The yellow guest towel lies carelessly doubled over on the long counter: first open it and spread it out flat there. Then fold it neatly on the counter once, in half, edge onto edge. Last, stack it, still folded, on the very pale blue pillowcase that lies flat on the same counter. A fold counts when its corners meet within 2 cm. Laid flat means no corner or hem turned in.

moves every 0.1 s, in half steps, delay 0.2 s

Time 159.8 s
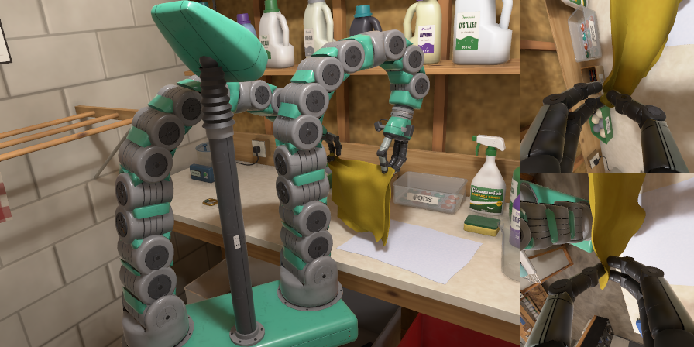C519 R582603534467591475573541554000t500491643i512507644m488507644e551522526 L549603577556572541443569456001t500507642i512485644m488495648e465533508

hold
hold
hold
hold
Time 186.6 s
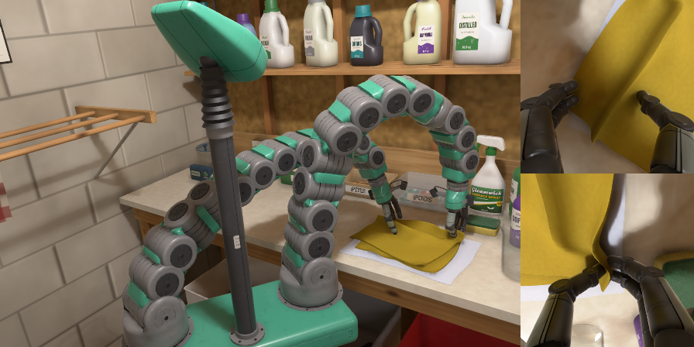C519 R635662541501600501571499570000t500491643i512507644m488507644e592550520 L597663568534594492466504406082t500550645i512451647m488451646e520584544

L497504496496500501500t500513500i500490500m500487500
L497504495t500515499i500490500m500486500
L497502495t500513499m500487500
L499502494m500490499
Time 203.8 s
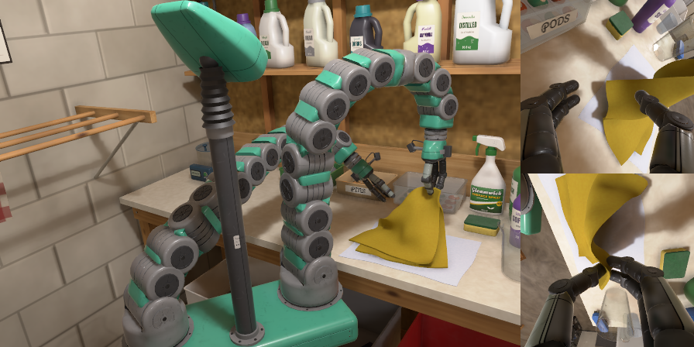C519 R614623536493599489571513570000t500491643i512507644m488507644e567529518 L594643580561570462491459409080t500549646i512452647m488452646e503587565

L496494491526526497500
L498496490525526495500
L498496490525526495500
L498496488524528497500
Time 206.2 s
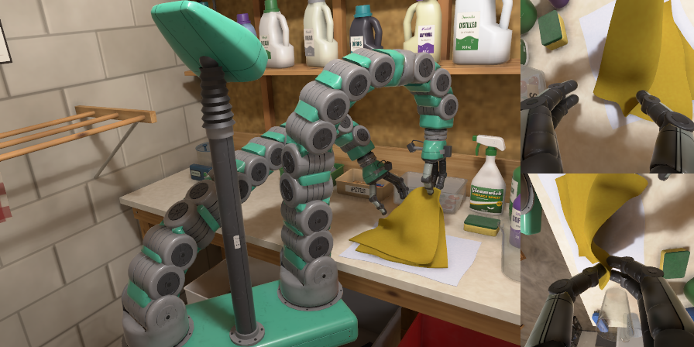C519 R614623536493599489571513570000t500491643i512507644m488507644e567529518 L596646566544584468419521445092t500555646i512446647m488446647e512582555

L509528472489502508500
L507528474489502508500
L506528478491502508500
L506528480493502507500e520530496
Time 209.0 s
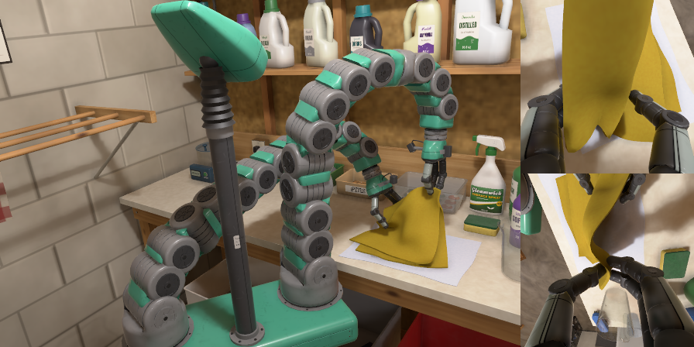C519 R614623536493599489571513570000t500491643i512507644m488507644e567529518 L591652556530585457418500443038t500529644i512474645m488475644e517588555

L478470511501498504500t500498501i500506501m500506501
L473474509501498504500t500504503i500502502m500501503
L471478506501498506500t500505504i500500503m500500503
L474482503501498506500
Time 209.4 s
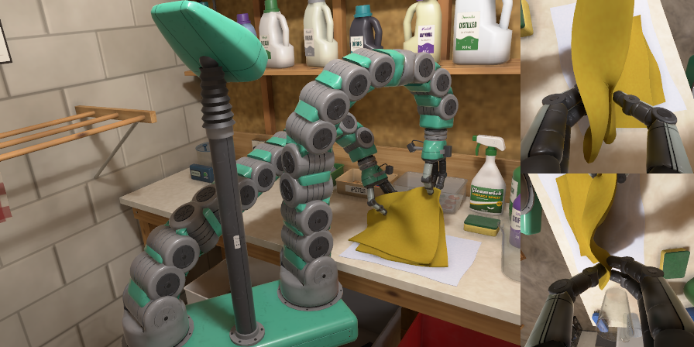C519 R614623536493599489571513570000t500491643i512507644m488507644e567529518 L587646559528587458419498442013t500517641i512487644m488487643e514584555

L480486502501498504500t500503502
L488492500m500500501
hold
Lt500501501
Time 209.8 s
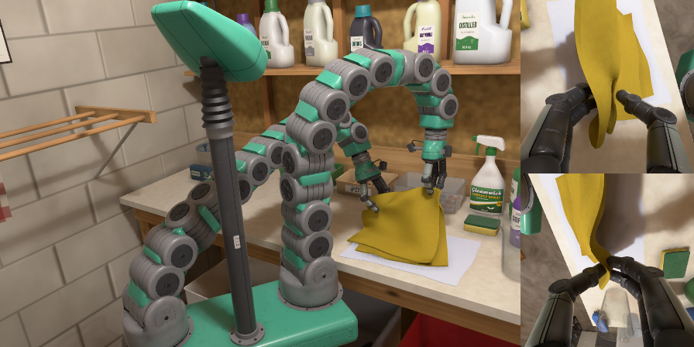C519 R614623536493599489571513570000t500491643i512507644m488507644e567529518 L582642559526587459420497441018t500521644i512486646m488487645e511579554

hold
Li500500501
hold
hold
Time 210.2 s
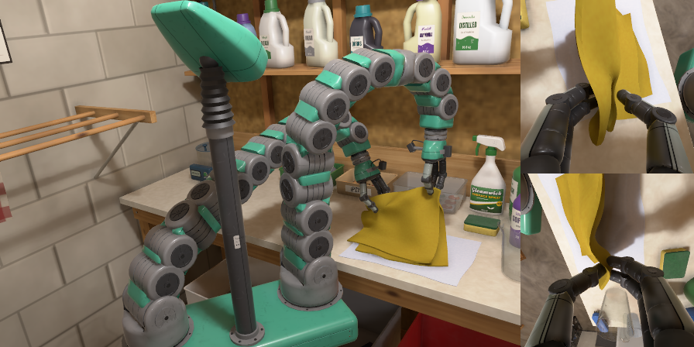C519 R614623536493599489571513570000t500491643i512507644m488507644e567529518 L582643559526588459420496441019t500523645i512486646m488487646e511579554

hold
hold
hold
L498494500502500500500
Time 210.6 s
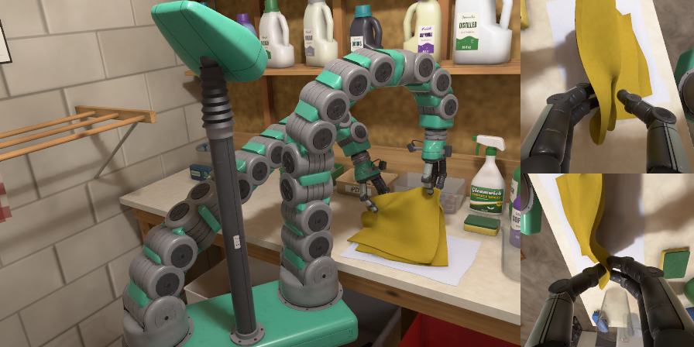C519 R614623536493599489571513570000t500491643i512507644m488507644e567529518 L582643559526588459420496441019t500523645i512486647m488487646e511579554

L498488502504498497500
L498484502504498497500
L496484501504500497500
L496490501t500502500i500491500m500490501
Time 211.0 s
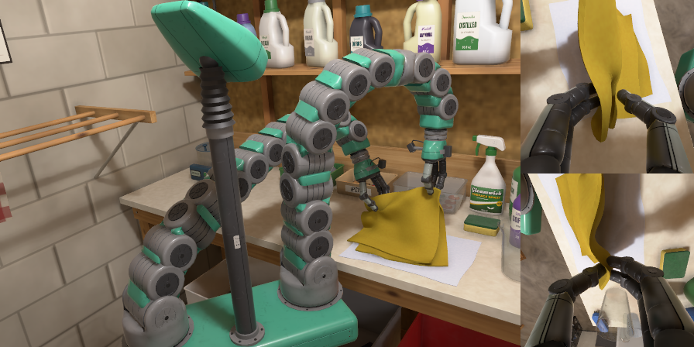C519 R614623536493599489571513570000t500491643i512507644m488507644e567529518 L582640560528588461420499440019t500523645i512486647m488487646e510576553

Lt500507500i500485500m500484501
Lt500513500i500481500m500480500
Lt500514500i500483500m500483500
hold
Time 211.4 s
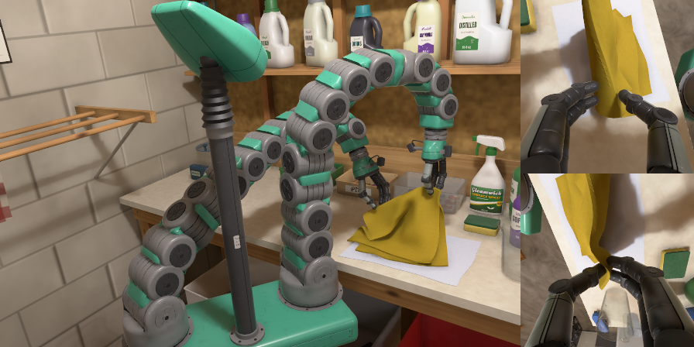C519 R614623536493599489571513570000t500491643i512507644m488507644e567529518 L582639560528588462420500440037t500528645i512474647m488474647e509575553

Lt500505500
hold
hold
hold
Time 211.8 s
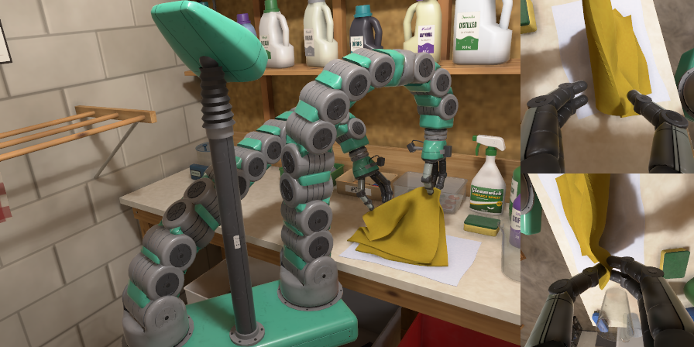C519 R614623536493599489571513570000t500491643i512507644m488507644e567529518 L582639560528588462420500440057t500538645i512464647m488464647e509575553

hold
hold
hold
hold
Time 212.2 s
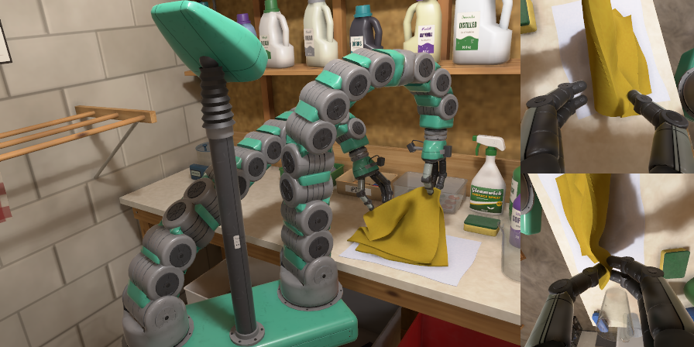C519 R614623536493599489571513570000t500491643i512507644m488507644e567529518 L582639560528588462420500440057t500538645i512464647m488463647e509575553

L500500500500498500500
L499500496504494499500t500502500i500497500m500498500
L494500493507488496500
L490500492511482494500t500502500i500498500m500498500
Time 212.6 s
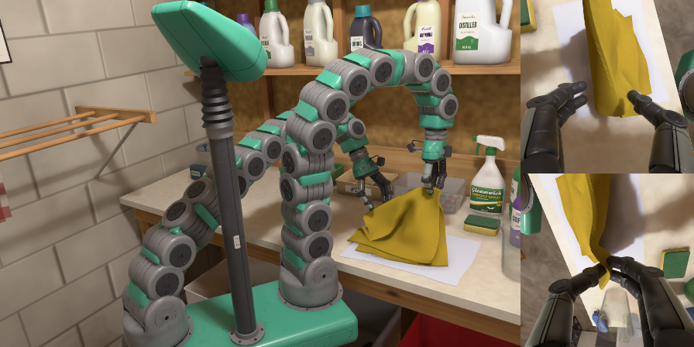C519 R614623536493599489571513570000t500491643i512507644m488507644e567529518 L581639559529588463421500439058t500538645i512463647m488463647e508573551

L486504491515478493500
L484502489517476493500
L483500487516476491500
L483502487516476491500
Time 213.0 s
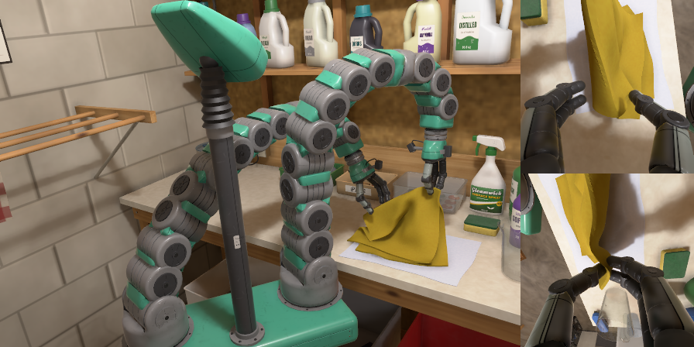C519 R614623536493599489571513570000t500491643i512507644m488507644e567529518 L579640558539589477432511428062t500540645i512461647m488462647e501561540

L485502489515476491500
L488500490513480491500
L490504492509486494500
hold
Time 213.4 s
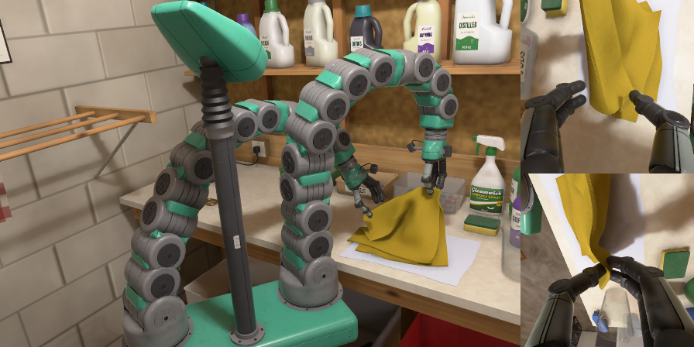C519 R614623536493599489571513570000t500491643i512507644m488507644e567529518 L576641556549587494447524419062t500540645i512461647m488461647e494554528

hold
hold
L497502507499498496500
L496504511496496489500
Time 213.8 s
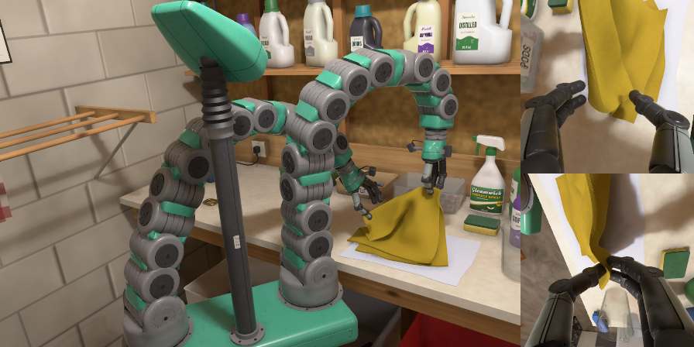C519 R614623536493599489571513570000t500491643i512507644m488507644e567529518 L576641555550587497449526418062t500540645i512461647m488461647e493553526

L496510513491496484500
L498516513488496482500
L502518508490498482500
L506516501490498482500
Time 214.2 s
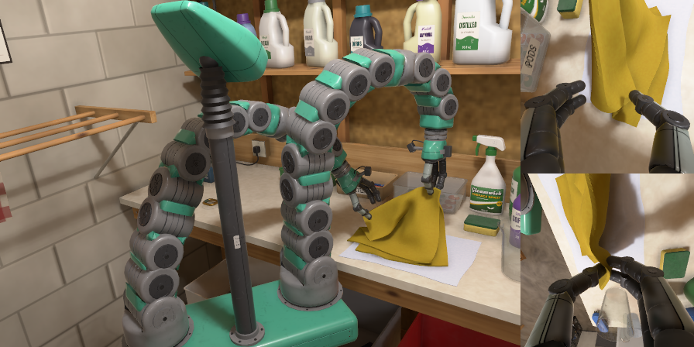C519 R614623536493599489571513570000t500491643i512507644m488507644e567529518 L575643558559580494455527415062t500540645i512461647m488461647e487555533

L511514502493498485500
L510514498494500491500
L505508497497500495500
hold
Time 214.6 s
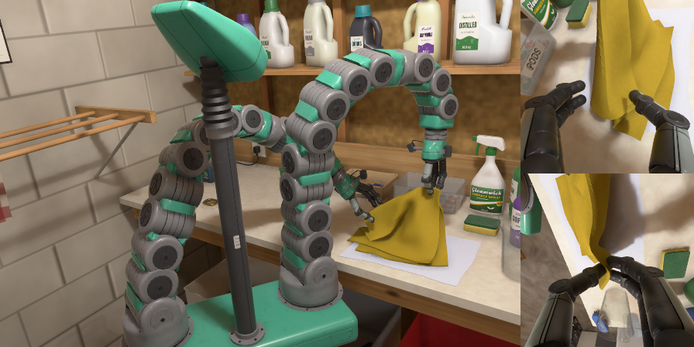C519 R614623536493599489571513570000t500491643i512507644m488507644e567529518 L577646558567573490458526413062t500540645i512461647m488461647e483561540

hold
hold
Lt500495500i500505500m500505500
hold
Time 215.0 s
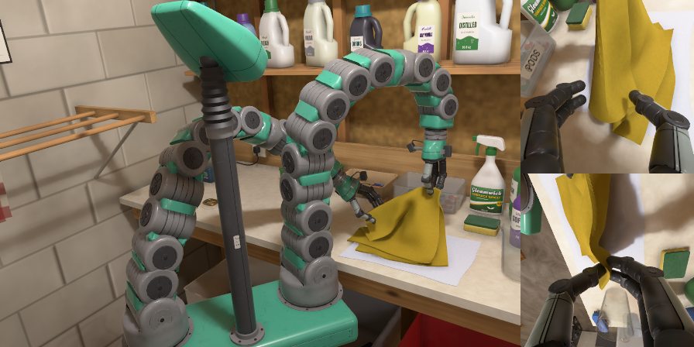C519 R614623536493599489571513570000t500491643i512507644m488507644e567529518 L578646558568572490459526413062t500540645i512461647m488461647e483561541

Lt500495500i500505500m500505500
Lt500495500i500505500m500505500
Lt500495500i500505500m500505500
Lt500495500i500505500m500505500
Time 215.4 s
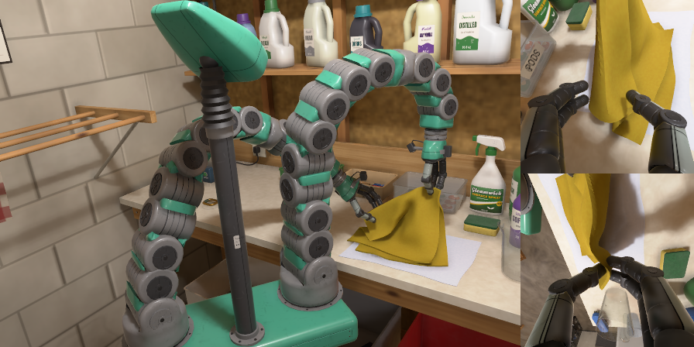C519 R614623536493599489571513570000t500491643i512507644m488507644e567529518 L578646558568572490459526413052t500535645i512466647m488466647e483561541

Lt500495500i500505500m500505500
Lt500495500i500505500m500505500
Lt500495500i500505500m500505500
Lt500495500i500505500m500505500
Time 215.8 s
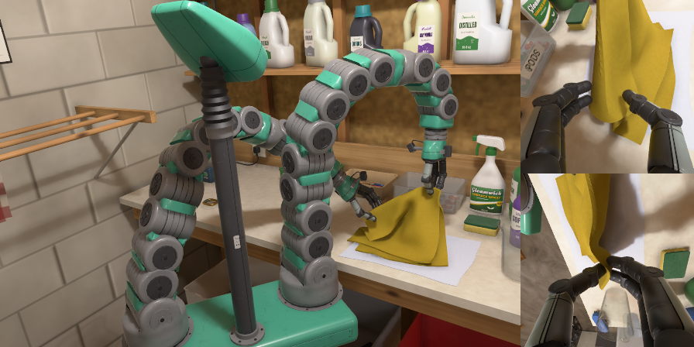C519 R614623536493599489571513570000t500491643i512507644m488507644e567529518 L578646558568572490459526413040t500529645i512472647m488472647e483561541

Lt500495500i500505500m500505500
Lt500495500i500505500m500505500
Lt500495500i500505500m500505500
Lt500495500i500505500m500505500
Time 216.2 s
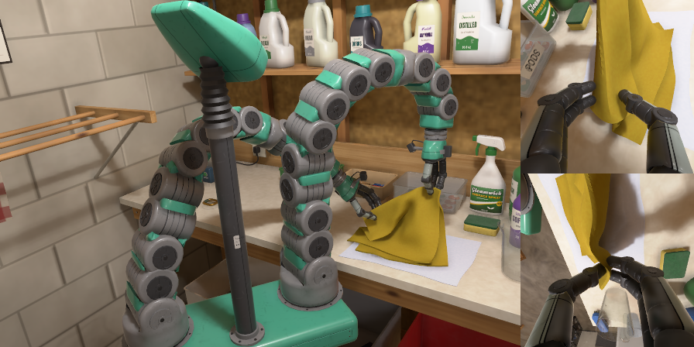C519 R614623536493599489571513570000t500491643i512507644m488507644e567529518 L578646558568572490459526413028t500523645i512478647m488478647e483561541

Lt500495500i500505500m500505500
Lt500495500i500505500m500505500
Lt500495500i500505500m500505500
Lt500495500i500505500m500505500
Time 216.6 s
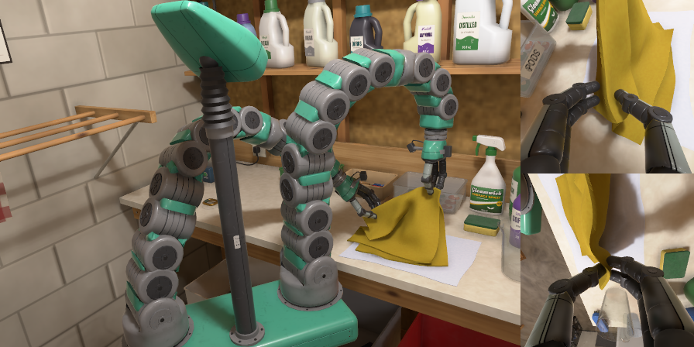C519 R614623536493599489571513570000t500491643i512507644m488507644e567529518 L578646558568572490459526413017t500517645i512483647m488483647e483561541

Lt500495500i500506500m500505500
Lt500495500i500506500m500505500
Lt500495500i500506500m500505500
Lt500495500i500506500m500506500
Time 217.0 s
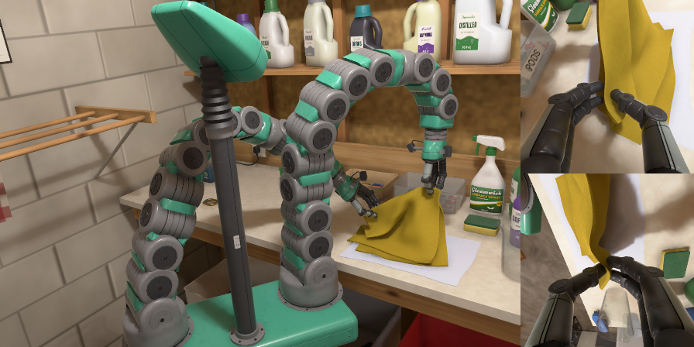C519 R614623536493599489571513570000t500491643i512507644m488507644e567529518 L578646558568572490459526413006t500512646i512489647m488489647e483561541

Lt500494499i500507499m500506499
Lt500498499i500508499m500507499
Li500509499m500508499
Li500504498m500508498
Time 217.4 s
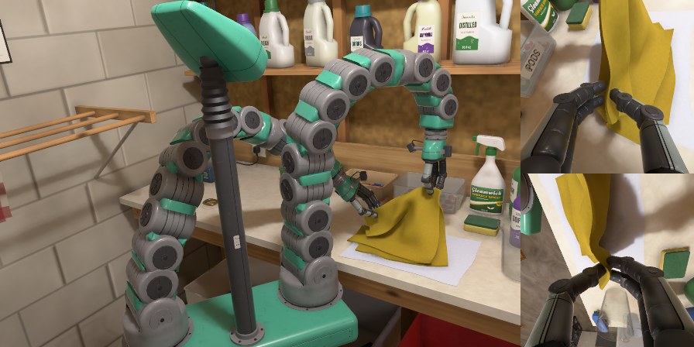C519 R614623536493599489571513570000t500491643i512507644m488507644e567529518 L578646558568572490459526413004t500512647i512491648m488490648e483561541

Lt500495498i500505498m500504498
Lt500482492i500514493m500512494
Lt500472485i500523488m500521489
Lt500464478i500529483m500528484
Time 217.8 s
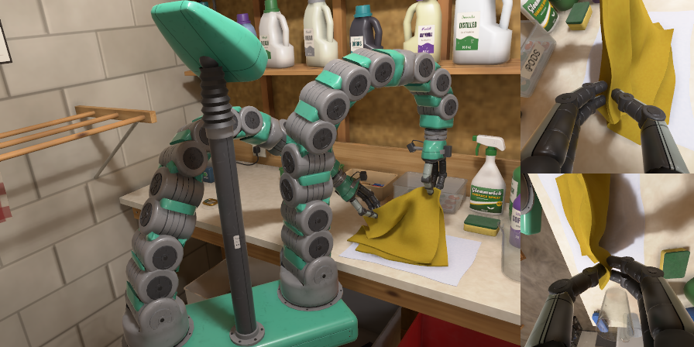C519 R614623536493599489571513570000t500491643i512507644m488507644e567529518 L578646558568572490459526413004t500513647i512493648m488493648e483561541

Lt500465478m500527484
hold
hold
Le495504505
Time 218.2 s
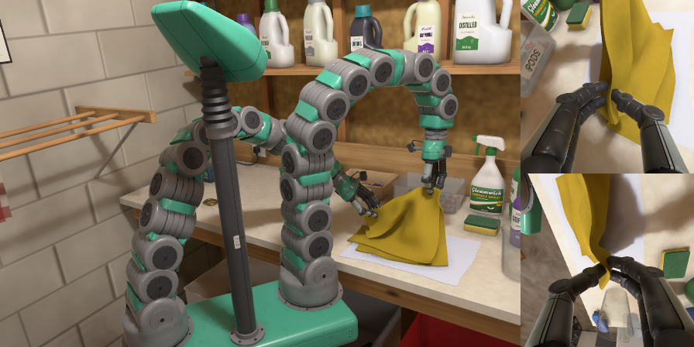C519 R614623536493599489571513570000t500491643i512507644m488507644e567529518 L578646558568572490459526413001t500512646i512493648m488494647e483561541

Le490508510
Le488510511
Le488512511
Le488512511
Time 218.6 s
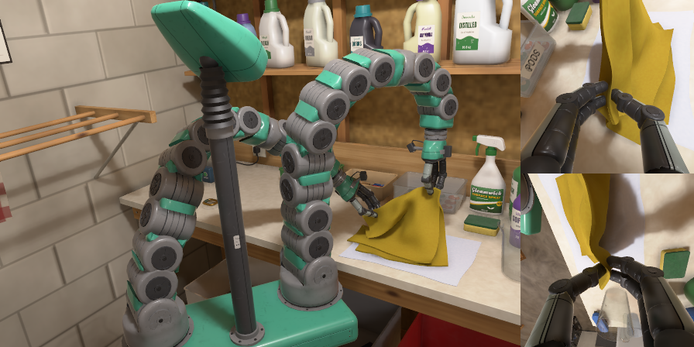C519 R614623536493599489571513570000t500491643i512507644m488507644e567529518 L577646558568572490459526413001t500512646i512493648m488494647e481562542

Le489512508
Le489514508
Le489514508
R500498498 L500498500e489512506
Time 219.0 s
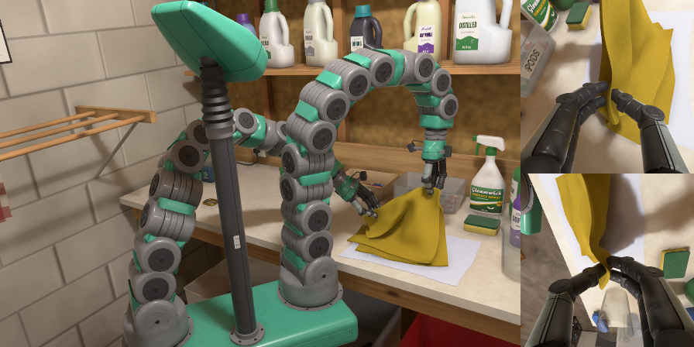C519 R614623536493599489571513570000t500491643i512507644m488507644e567529518 L577646558568572490459526413001t500512646i512493648m488494647e478565545

R498494492502498502500 L499482496501500504500e495494497
R497490484503498504500 L496464493502502508500
R495486476505498505500 L496454491502504510500
R495482475505498505500 L496450489504504509500
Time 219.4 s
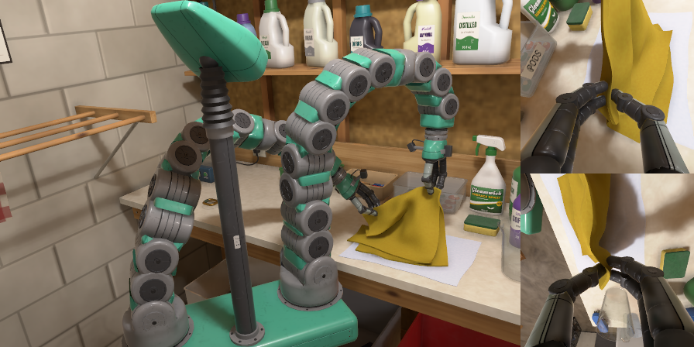C519 R614621534492599490570513570000t500491643i512507644m488507644e567529516 L577642557566574490458526413001t500512646i512493648m488494647e477564544

R494482473503496505500 L495446487506502511500
R494482469503494504500 L493446485507504515500
R494482469503492504500 L493448483514504518500
R496482468501490504500 L493452477520504520500
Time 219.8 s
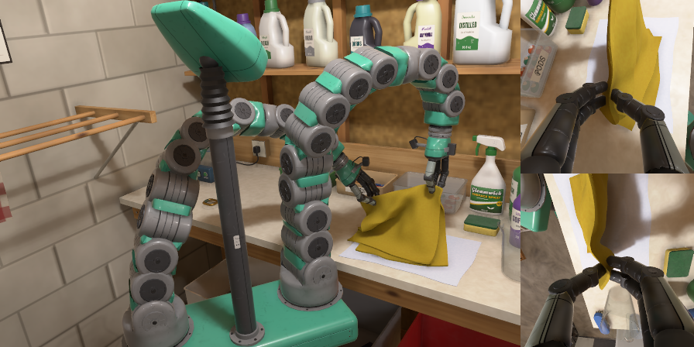C519 R612618528489599493567512573000t500491643i512507644m488507644e565528508 L576631555559580491453525415001t500511646i512493648m488494647e480554536

R493480467500490502500 L493450473523504522500
R491478463500492502500 L489450467521504522500
R487474456 L488452462512502518500
R485470448e474490471 L485456454503500516500
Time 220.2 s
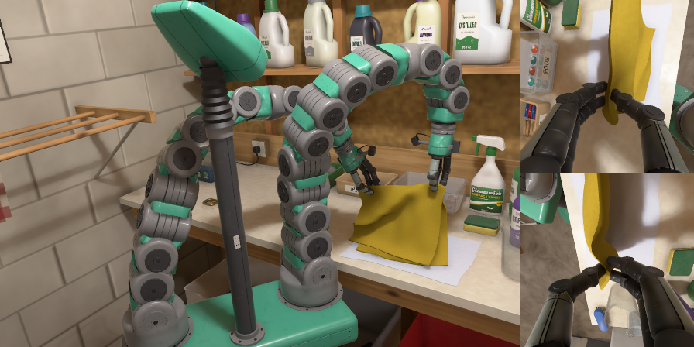C519 R611613521488599493562513578000t500491643i512507644m488507644e563527501 L573620549546589504446531421000t500511646i512493648m488494647e485543521

R481468447 L482460451500500512500
R479470445 L481464447498502509500
R477476446 L479472445497502507500
R477484447 L478482449499500504500
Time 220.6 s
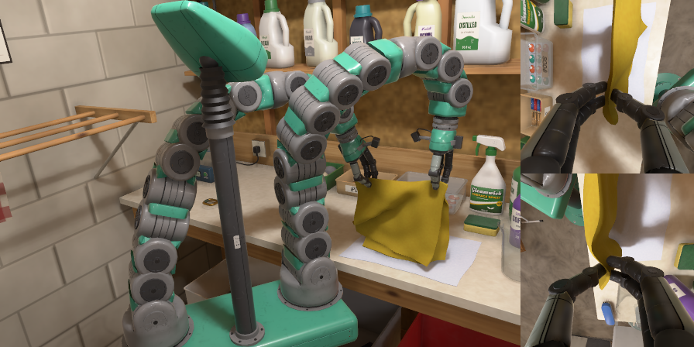C519 R607606509488599494562512578000t500491643i512507644m488507644e556525493 L569611538538593505444527422000t500511646i512493648m488494647e485537511

R478490451 L476488452
R475492456 L474492454
R475494458 L476496460
R479496466 L481496465
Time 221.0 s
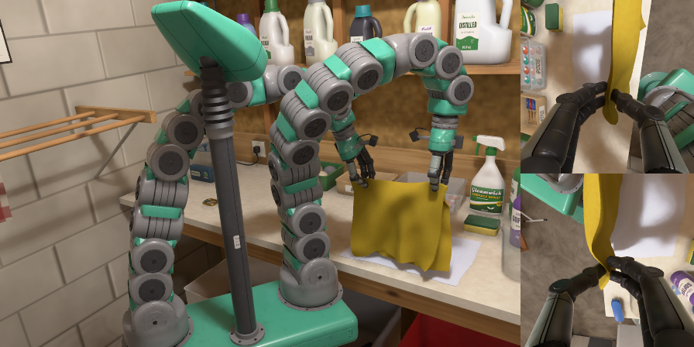C519 R602604498488599494562512578000t500491643i512507644m488507644e550525486 L564608527536593505443526422000t500511646i512493648m488494647e479532503

R488498480 L487498478
L494500493
hold
R500500500
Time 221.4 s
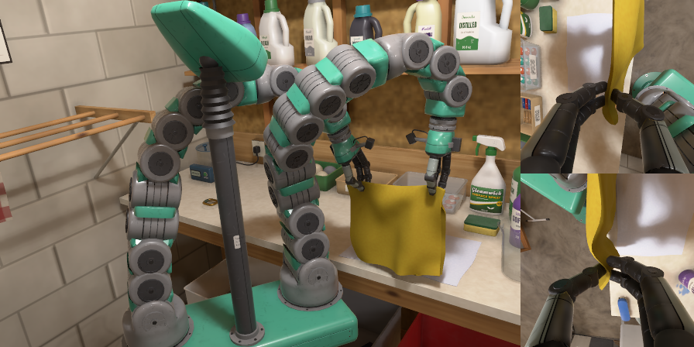C519 R599603493488599493562513578000t500491643i512507644m488507644e547525482 L561607522536593504443526422000t500511646i512493648m488494647e476531500

R500500500500498500500
hold
R500500500
hold
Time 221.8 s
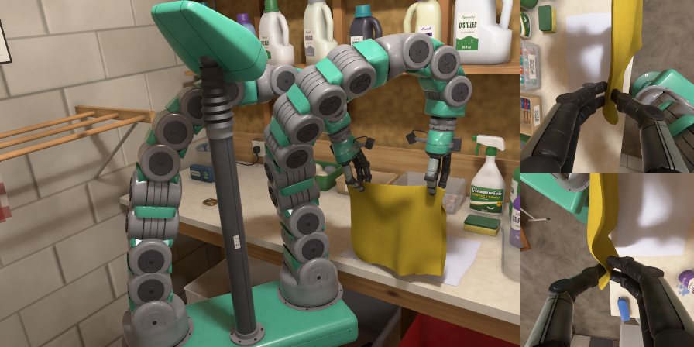C519 R599603493488599493561513578000t500491643i512507644m488507644e547525482 L561607522536593504443525422000t500511646i512493648m488494647e477531500

hold
hold
hold
hold
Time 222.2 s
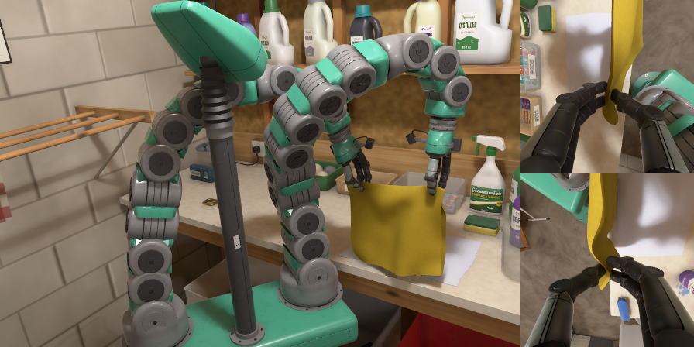C519 R599603493488599493561513578000t500491643i512507644m488507644e547525482 L561607522536593504443525422000t500511646i512493648m488494647e477531500

hold
hold
hold
hold
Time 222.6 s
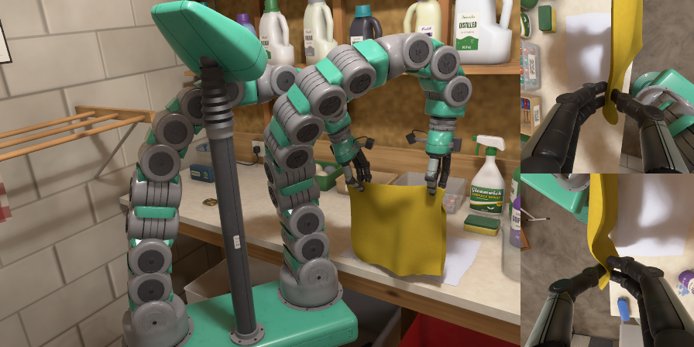C519 R599603493488599493561513578000t500491643i512507644m488507644e547525482 L561607522536593504443525422000t500511646i512493648m488494647e477531500

hold
hold
hold
hold
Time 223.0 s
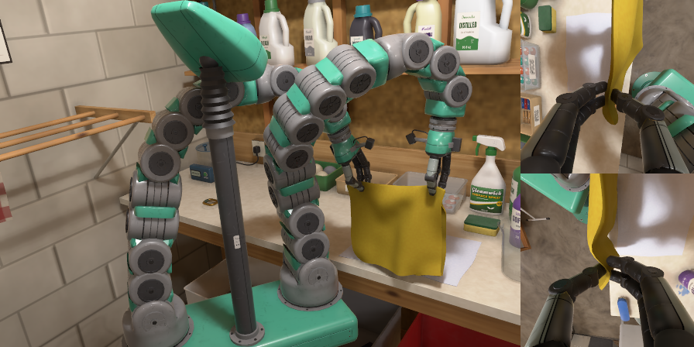C519 R599603493488599493561513578000t500491643i512507644m488507644e547525482 L561607522536593504443525422000t500511646i512493648m488494647e477531500

hold
hold
hold
hold
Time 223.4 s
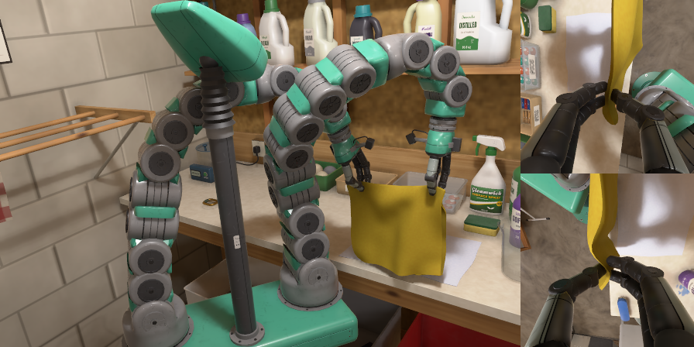C519 R599603493488599493561513578000t500491643i512507644m488507644e547525482 L561607522536593504443525422000t500511646i512493648m488494647e477531500

hold
hold
Le496502511
hold
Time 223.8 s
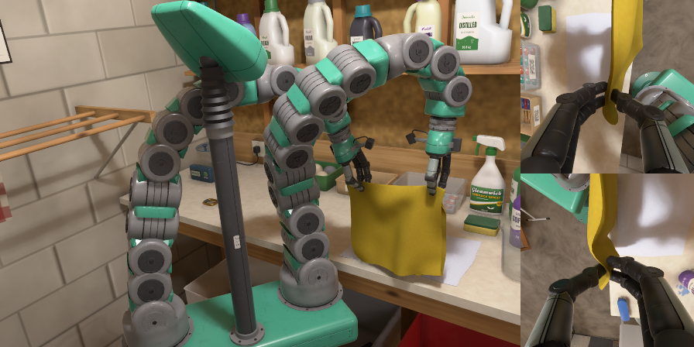C519 R599603493488599493561513578000t500491643i512507644m488507644e547525482 L561607522536593504443525422000t500511646i512493648m488494647e477531500

Le495504517
hold
Le495506517
Le494506522
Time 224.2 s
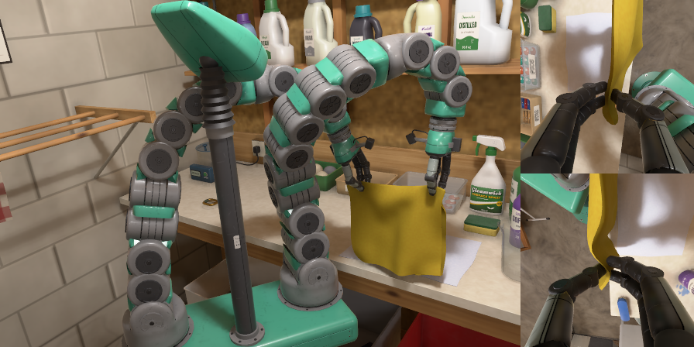C519 R599603493488599493561513578000t500491643i512507644m488507644e547525482 L561607522536593504443525422000t500511646i512493648m488494647e476532503

L502498500502500502500
R502498500 L500494502506498507500
R504496499 L501492504507498513500
R504496501 L503490504509498515500
